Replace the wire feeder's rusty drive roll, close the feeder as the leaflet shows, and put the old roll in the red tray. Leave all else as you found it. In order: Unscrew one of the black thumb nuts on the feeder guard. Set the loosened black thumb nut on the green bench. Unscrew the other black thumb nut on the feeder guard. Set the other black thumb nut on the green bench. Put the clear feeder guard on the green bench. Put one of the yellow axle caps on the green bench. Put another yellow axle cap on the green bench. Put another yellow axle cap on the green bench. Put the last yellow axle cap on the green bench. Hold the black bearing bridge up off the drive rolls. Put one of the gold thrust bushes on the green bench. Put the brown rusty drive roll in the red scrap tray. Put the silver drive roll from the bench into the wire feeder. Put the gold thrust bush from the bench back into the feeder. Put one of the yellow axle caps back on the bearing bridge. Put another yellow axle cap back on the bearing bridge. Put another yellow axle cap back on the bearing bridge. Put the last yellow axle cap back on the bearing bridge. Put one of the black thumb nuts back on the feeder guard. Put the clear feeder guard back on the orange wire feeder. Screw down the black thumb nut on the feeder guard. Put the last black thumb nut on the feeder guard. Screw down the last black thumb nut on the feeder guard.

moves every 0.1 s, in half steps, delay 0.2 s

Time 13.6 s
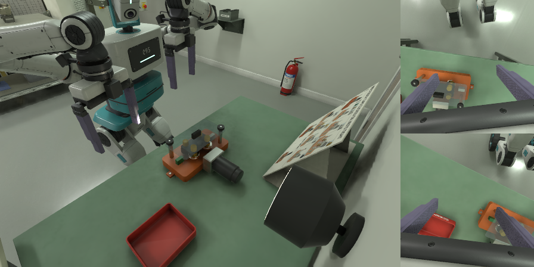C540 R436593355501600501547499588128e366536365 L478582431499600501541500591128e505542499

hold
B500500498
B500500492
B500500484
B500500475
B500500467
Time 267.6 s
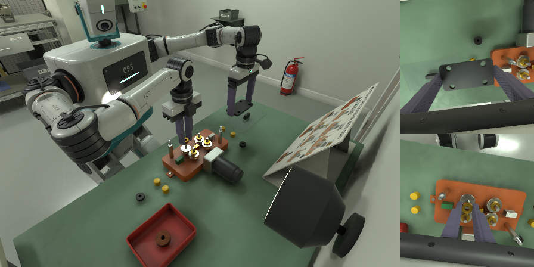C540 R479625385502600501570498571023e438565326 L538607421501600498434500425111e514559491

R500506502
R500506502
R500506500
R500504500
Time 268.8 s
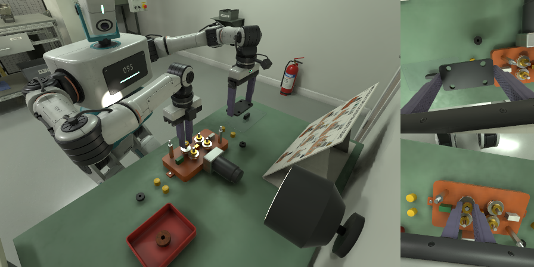C540 R479629386502600501570498571023e439567326 L538607421501600498434500425111e514559491

R500508500
R500508500
R500510502
R500508502
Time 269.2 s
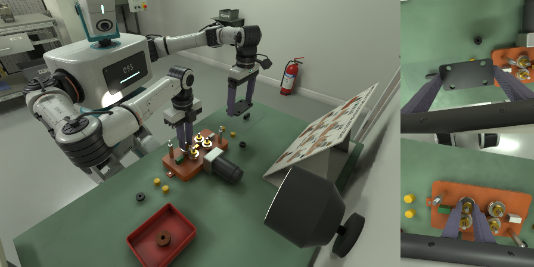C540 R479631386502600501570498571023e438568325 L538607421501600498434500425111e514559491

R500504502
R500504502
hold
R500500500
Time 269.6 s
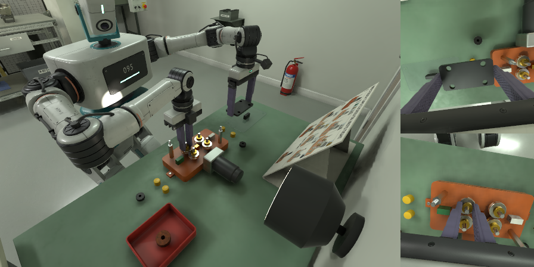C540 R479632386502600501570498571023e439569325 L538607421501600498434500425111e514559491

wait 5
R500500502500500500515
R498500502
hold
hold
hold
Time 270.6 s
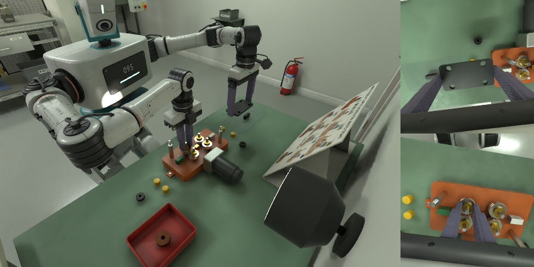C540 R478632386502600501570498571038e439569325 L538607421501600498434500425111e514559491

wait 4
R500496500
R500490500
R500480500
R500470498
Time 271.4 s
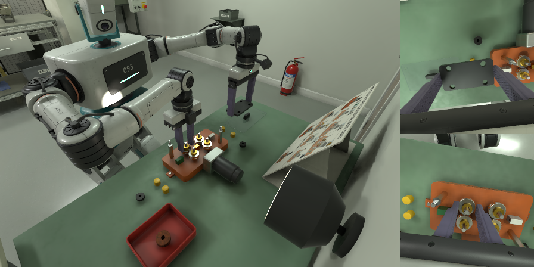C540 R478631386502600501570498571038e439568325 L538607421501600498434500425111e514559491

R500460498
R500450500
R498442492
R492440479
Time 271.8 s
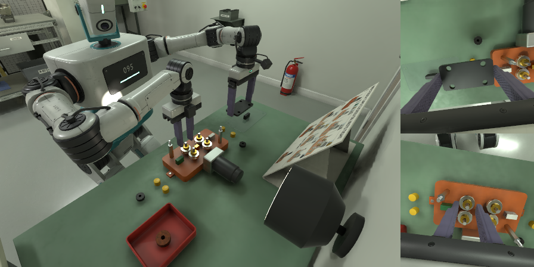C540 R478623386502600501570498571038e438564326 L538607421501600498434500425111e514559491

R481458457 L497500496
R470488432 L491500494
R466506419 L484500489
R467510417 L476498482
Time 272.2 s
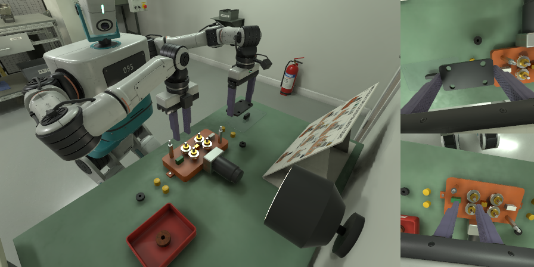C540 R475614377502600501570498571038e431561320 L537607420501600498434500425111e514559491

R467510417 L467498476
R465510415 L458496472
R468520421 L448498465
R472538432e438514475 L443500458
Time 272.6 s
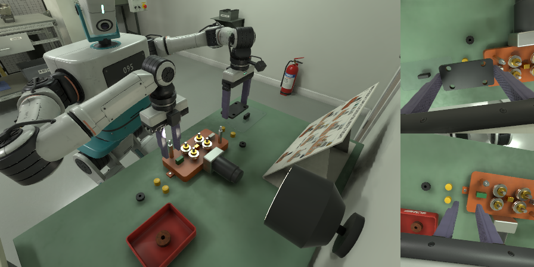C540 R467616358502600501570497571038e416565310 L530607415501600498434500425111e514559487

R481554455e456516484 L436500455
R492562481498500500500e480528492 L432498452
R497564496e495530497 L429498451
R500556502e498522498 L431498450
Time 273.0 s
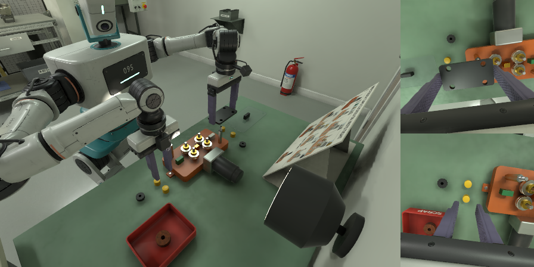C540 R463627348502600501570498571038e406570306 L516606405502600498434500425111e513557479

R500544502 L431498448
R500532502 L431500448
R498522500 L442514456
R500510500 L459534467
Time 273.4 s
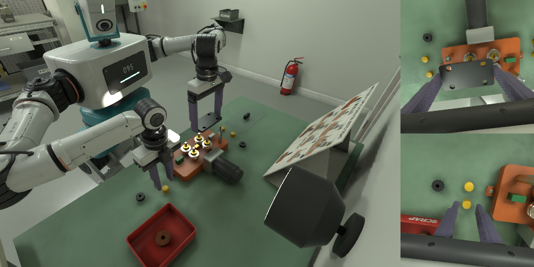C540 R463638348501600501570499571038e405574306 L500606394502600499434500425111e510556466

R502504500 L476546482
L491548496
L500540502
L500530502
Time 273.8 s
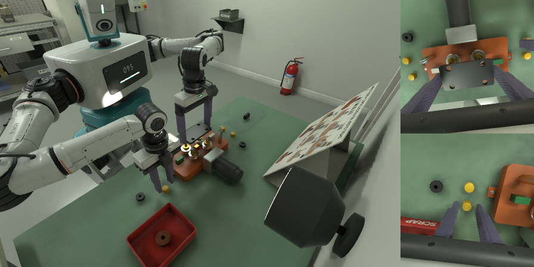C540 R463639348502600501570498571038e405575306 L494616389502600499434500425111e510560462

L500518500
L500510500
hold
hold
